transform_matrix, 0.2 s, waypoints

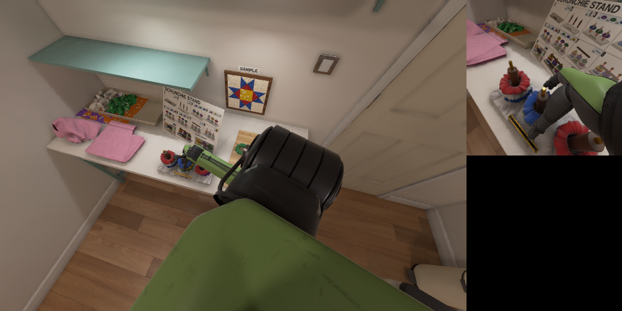R 526 -261 857, 27 34 -90, 66 -75 -9, 96, tips 15 -12 123, 23 102 125, 7 106 126, -10 40 66. Base. Head -58 60. Camera 85 -57 1611, 26 -42 -87, -85 -53 0
matrix: 0.707 0.656 0.265 0.526 0.568 -0.749 0.341 -0.261 0.422 -0.090 -0.902 0.857; gripper: 0.096; thumb: 0.015 -0.012 0.123; index: 0.023 0.102 0.125; middle: 0.007 0.106 0.126; ring: -0.010 0.040 0.066
base: 0.000 0.000 0.000
head: -1.012 1.049

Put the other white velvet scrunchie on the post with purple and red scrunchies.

matrix: 0.712 0.649 0.268 0.526 0.561 -0.755 0.339 -0.261 0.423 -0.091 -0.902 0.882; index: 0.023 0.106 0.124; ring: -0.010 0.040 0.065
